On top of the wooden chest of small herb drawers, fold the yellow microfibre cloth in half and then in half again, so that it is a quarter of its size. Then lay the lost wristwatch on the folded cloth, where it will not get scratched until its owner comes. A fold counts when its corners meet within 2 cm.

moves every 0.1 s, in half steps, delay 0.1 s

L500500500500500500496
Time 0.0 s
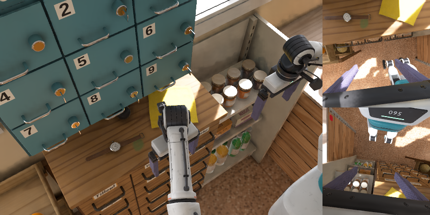C556 R588719395498600499418498443128e653684409 L509733353500600503585498553128e516684281

L499502504503502500500
L498504511509504502490
L495508517512504505500
L494508522513506506493
L493510529516506506500
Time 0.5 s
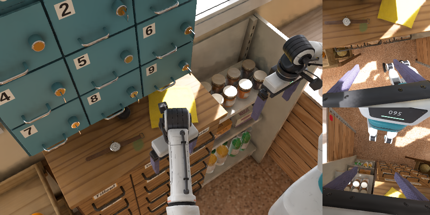C556 R588719395498600499418498443128e653684409 L508735356497599511586497550111e515686279

L492510533519508506492
L489512536520508508500
L489514542522508509491
L488514546523510507500
L488514549523510507491
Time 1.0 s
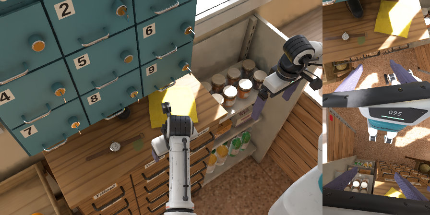C556 R588719395498600499418498443128e653684409 L506738365492596528590495543094e514688277

L485516552524510509500
L486518557524510509491
L484520559524510509500
L485520562526510510491
L485520562526510510500
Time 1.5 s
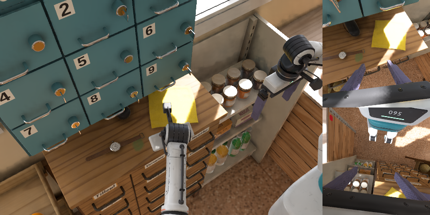C556 R588719395498600499418498443128e653684409 L502743380489586549594494533068e510693276

L485520562526510510492
L486520563524510509500
L485522564524510509492
L485524564524510509500
L485524564522510509493
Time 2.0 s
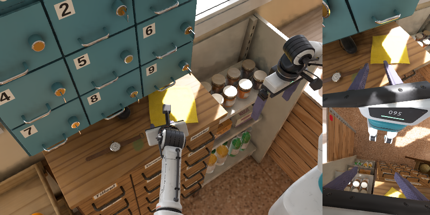C556 R588719395498600499418498443128e653684409 L497749397487572568597496523051e507698279

L483524563520508508500
L482524565520506508494
L482522562519506506500e489520536
L486520557517506508496
L487516550516506506500
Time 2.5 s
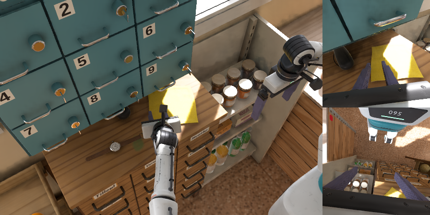C556 R588719395498600499418498443128e653684409 L493757416488556582599500514034e503703290

L489514544513506504500
L493510531509504502500
L496506513
hold
hold
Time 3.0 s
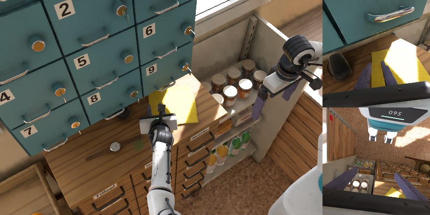C556 R588719395498600499418498443128e653684409 L491759423490551586599501511034e503705295

hold
L499502504
L499504507
L499504510
L499504510501498501500
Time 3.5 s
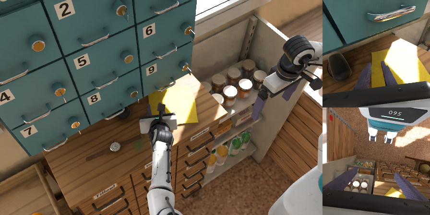C556 R588719395498600499418498443128e653684409 L491759423490551585599501511034e503705296

L501504511
L501504511
L499508510
L499508507
L500508506
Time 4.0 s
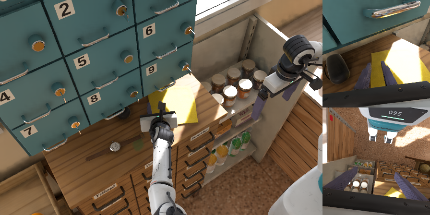C556 R588719395498600499418498443128e653684409 L491761426489550586599501512034e503705299

L502508507
L500510506
L499510504
L499510501
L499510501
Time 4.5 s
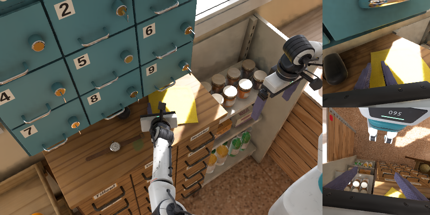C556 R588719395498600499418498443128e653684409 L491764428489550586599501512034e503705301

L500508500
L500508500
L500508500
L500500500
hold
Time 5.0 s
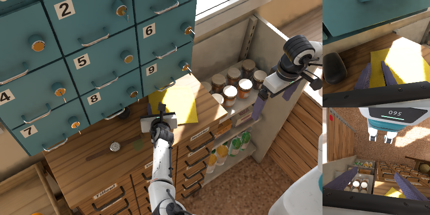C556 R588719395498600499418498443128e653684409 L491764428489550586599501512034e503706301

hold
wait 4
L500504500
hold
L500506500
hold
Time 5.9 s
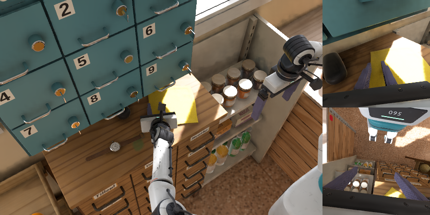C556 R588719395498600499418498443128e653684409 L491765428489550586599501512034e503706301

L500508500
L500508500499500499494
L500510500
hold
hold
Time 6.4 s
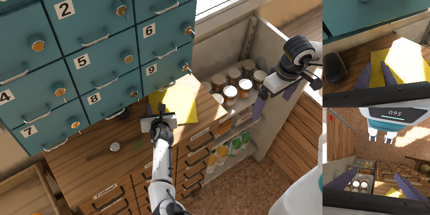C556 R588719395498600499418498443128e653684409 L491765428489550586599501512034e503706301

hold
hold
L500510500497500500497
hold
L500512500497500500495
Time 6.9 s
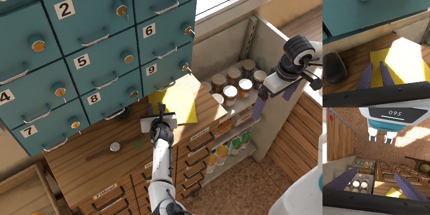C556 R588719395498600499418498443128e653684409 L491765428489550586599501512025e503706301

hold
L499510499499500499497
hold
L499512499497500500495
hold
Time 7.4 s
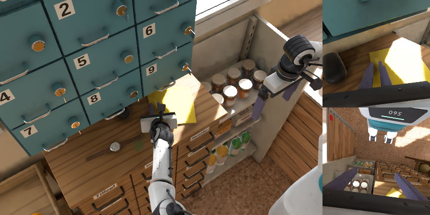C556 R588719395498600499418498443128e653684409 L491765428489549586599501512018e503706301

L499512499497500500496
hold
L499512499497500500497
hold
hold
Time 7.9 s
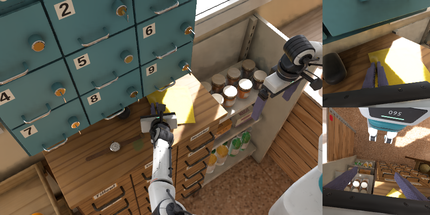C556 R588719395498600499418498443128e653684409 L491765428489549586599501511008e503706301

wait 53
L499506499496498499500
L498500496
L503490497
L504482498499500499500
L509474502
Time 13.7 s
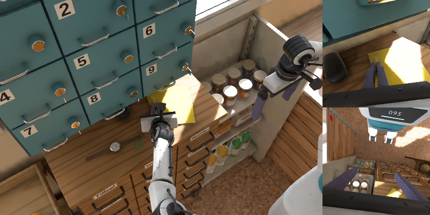C556 R588719395498600499418498443128e653684409 L491763427489551585599501512008e504705301

L510474504
L513474504
L514474502
L517476502
L517482502
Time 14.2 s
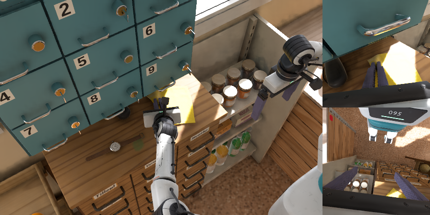C556 R588719395498600499418498443128e653684409 L495756428489551585599500512008e505702301

L511490502
hold
L500500500
hold
L500498500
L508488500506500505500
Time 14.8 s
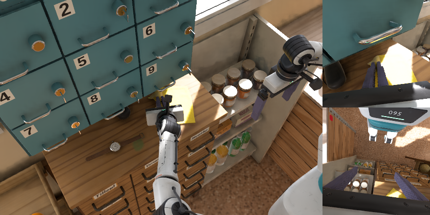C556 R588719395498600499418498443128e653684409 L497754428489551585599500512008e506701301

L520476499510502512500
L528476501511502515500
L527480503508500518500
L526486504505500521500
L529492504501502523500
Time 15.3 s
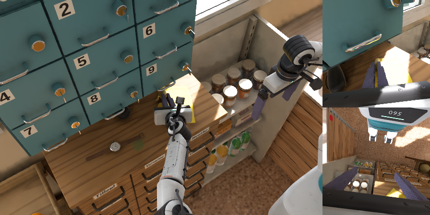C556 R588719395498600499418498443128e653684409 L502749429484543589599512512008e506700299

L530494506500502524500
L530498506498500523500
L529502504497498519500
L527506503495498517500
L514504502496500510500
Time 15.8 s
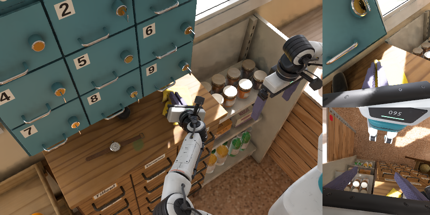C556 R588719395498600499418498443128e653684409 L510749430476541588594532511008e507699303

hold
L499500499
hold
hold
hold
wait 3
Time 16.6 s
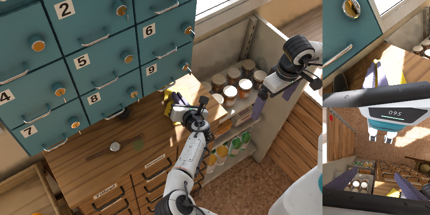C556 R588719395498600499418498443128e653684409 L511749430475541588593535511008e508698305

hold
hold
L507502504499500510500
L516504506498500520500
L522508506497500524500
L521510503497500524500
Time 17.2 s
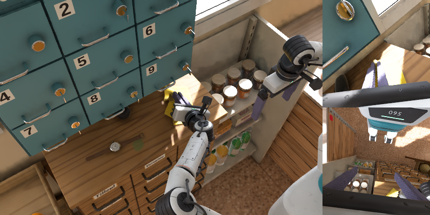C556 R588719395498600499418498443128e653684409 L513750431471539587589544510008e509697309

L520514502497500524500e507506531
L519516503498500526500e496526529
L519518503497502524500e489542527
L520518502498502523500e484550526
L518516501498500520500e486550525
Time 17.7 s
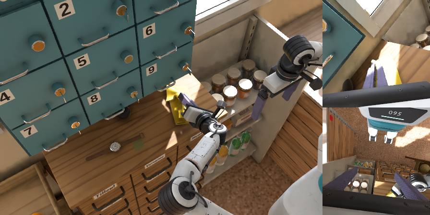C556 R588719395498600499418498443128e653684409 L518754431464535586578562508005e509702316

L514516499499500516500e488546519
L507510501499500510500e493530510
hold
hold
hold
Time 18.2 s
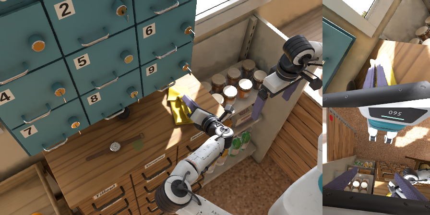C556 R588719395498600499418498443128e653684409 L521757432460531586570571507005e507711320

hold
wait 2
L500498500
L497496500
L493492502501502499500
L489490501
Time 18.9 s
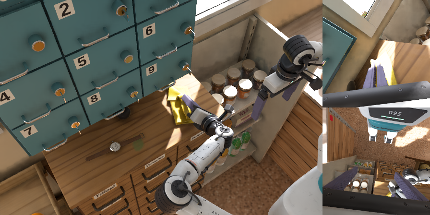C556 R588719395498600499418498443128e653684409 L521756432460531586571571507005e507711320

L487490499e501484490
L486492498e505478494
L489494498e505482494
L493498499
hold
